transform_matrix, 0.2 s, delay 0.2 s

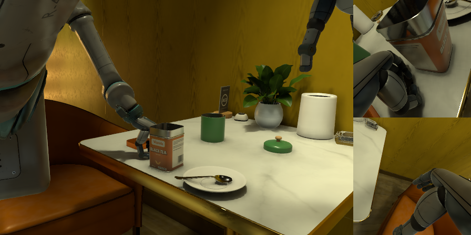R 514 -249 1047, 0 0 -100, 99 -15 0, 93, tips 15 -10 122, 21 103 119, 4 105 123, -13 105 119, -28 102 98. L 432 252 746, -5 -9 -99, -96 30 3, 1, tips 18 -33 104, 18 -62 104, 7 -36 87, -9 -32 79, -18 -32 70. Camera 107 -544 1058, 44 88 -21, 90 -44 2
right matrix: 0.151 0.989 0.001 0.514 0.989 -0.151 0.000 -0.249 0.000 0.001 -1.000 1.047; gripper: 0.093; thumb: 0.015 -0.010 0.122; index: 0.021 0.103 0.119; middle: 0.004 0.105 0.123; ring: -0.013 0.105 0.119; little: -0.028 0.102 0.098
left matrix: -0.291 -0.955 -0.054 0.432 -0.952 0.295 -0.086 0.252 0.098 0.026 -0.995 0.746; gripper: 0.001; thumb: 0.018 -0.033 0.104; index: 0.018 -0.062 0.104; middle: 0.007 -0.036 0.087; ring: -0.009 -0.032 0.079; little: -0.018 -0.032 0.070

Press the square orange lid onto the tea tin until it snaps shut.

left matrix: -0.291 -0.955 -0.055 0.431 -0.952 0.295 -0.086 0.251 0.098 0.027 -0.995 0.744; gripper: 0.000; thumb: 0.017 -0.037 0.102; index: 0.019 -0.058 0.103; middle: 0.007 -0.034 0.083; ring: -0.008 -0.031 0.075; little: -0.017 -0.031 0.067
